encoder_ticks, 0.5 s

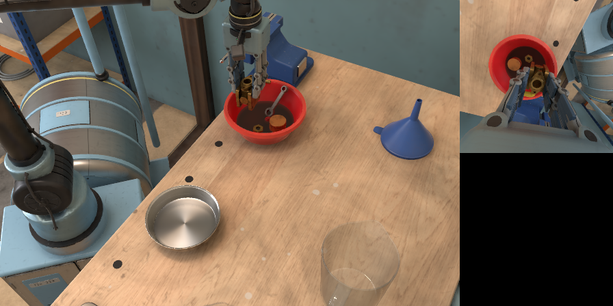R joints -88 -2 96 -1 90 -54, 277 517 1015, 1 -1 -100, -61 -79 0, 36. Camera 1053 351 1701, -65 9 -76, 22 97 -7
1041,2021,3142,2036,3076,1433,36

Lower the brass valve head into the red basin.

1030,2032,3172,2037,3076,1443,0
